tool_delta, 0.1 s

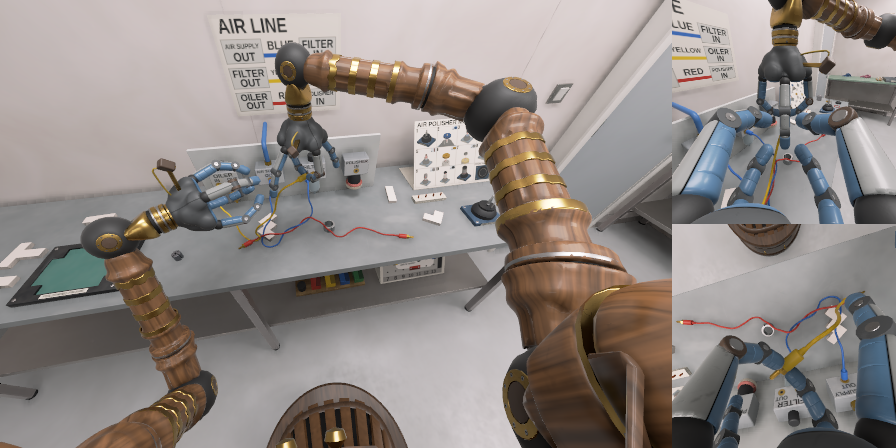R -88 400 572, 0 100 0, -65 0 76, 10, tips 0 -13 162, 116 0 177, 0 16 162, -116 0 177. L -218 348 462, 75 5 66, 49 -70 -51, 53, tips 0 36 179, 36 0 179, 0 -37 179, -37 0 179. Base. Camera 670, 0 73 69, 100 0 0

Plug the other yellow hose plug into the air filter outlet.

R500500500500500500490t500516487i500500500m500474478r500500500 L500501500499499500501t500500500i500500500m500499500r500500500 B500500500
